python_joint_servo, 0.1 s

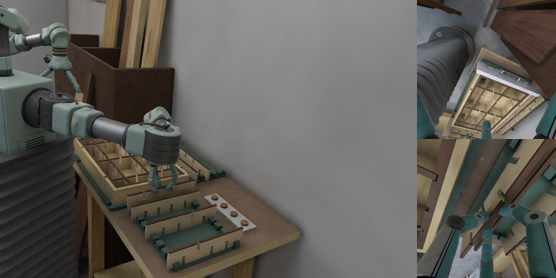R joints 85 94 -92 136 -137 115 -57, 256 -458 81, -8 -16 -98, -48 -86 18, 23, tips 0 -3 145, 23 15 146, -23 15 147. L joints 102 43 -76 109 -126 137 44, 445 209 265, 0 0 -100, 89 45 0, 142, tips 0 109 127, 95 -55 129, -95 -55 129. Torso joints 387. Base. Camera -691 -1046 715, 85 38 -37, 44 -89 11
right.servo_j([1.480, 1.638, -1.605, 2.371, -2.396, 2.015, -0.991])
right.gripper.move(0.023)
right.move_thumb(0.000, -0.003, 0.145)
right.move_index(0.023, 0.015, 0.146)
right.move_middle(-0.023, 0.015, 0.147)
left.servo_j([1.774, 0.754, -1.325, 1.895, -2.204, 2.394, 0.761])
left.gripper.move(0.142)
left.move_thumb(0.000, 0.109, 0.127)
left.move_index(0.095, -0.055, 0.129)
left.move_middle(-0.095, -0.055, 0.129)
torso.move(0.387)
base.move(0.000, 0.000, 0.000)

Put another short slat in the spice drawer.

right.servo_j([1.486, 1.639, -1.591, 2.373, -2.394, 2.038, -1.004])
right.gripper.move(0.019)
right.move_thumb(0.000, 0.009, 0.137)
right.move_index(0.022, 0.003, 0.143)
right.move_middle(-0.021, 0.002, 0.144)
left.move_index(0.096, -0.055, 0.128)
left.move_middle(-0.096, -0.055, 0.128)
